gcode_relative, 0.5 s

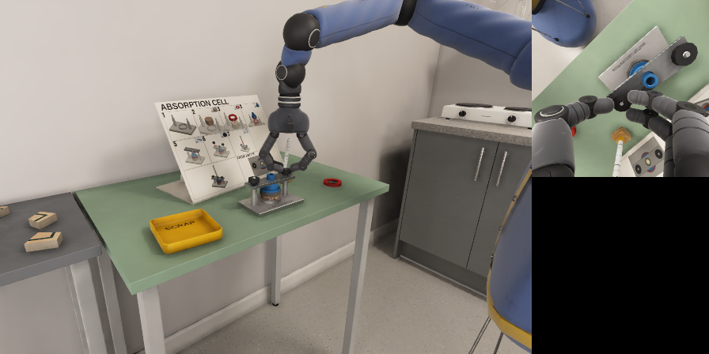R 677 -31 86, 0 0 -100, 80 60 0, 18, tips 0 -21 158, 15 20 160, -15 20 160. Base. Camera 169 646 359, 62 -71 -33, -75 -66 1

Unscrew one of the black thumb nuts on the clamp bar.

G91 G1 X1.2 Y-0.2 Z0.2 A0.0 B-0.2 C50.6 S3.3
M100 (thumb) 0.0 0.4 1.0
